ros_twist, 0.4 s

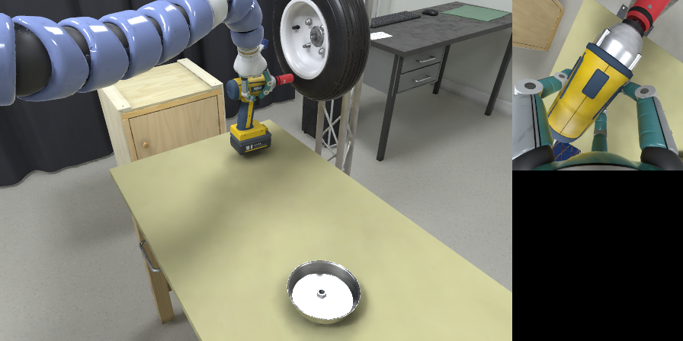R 921 153 222, 20 25 -95, 5 -97 -25, 42, tips 0 -45 146, 15 18 145, -10 14 144. Camera 363 -807 716, 41 71 -57, 85 -52 -2

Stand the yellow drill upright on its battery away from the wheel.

twist: {linear: {x: -0.043, y: -0.064, z: 0.017}, angular: {x: 0.00, y: 0.00, z: 0.00}}
gripper: {position: 0.026}
thumb: {thumb_x: 0.000, thumb_y: 0.000, thumb_z: 0.000}
index: {index_x: 0.000, index_y: 0.000, index_z: 0.000}
middle: {middle_x: 0.000, middle_y: 0.000, middle_z: 0.000}
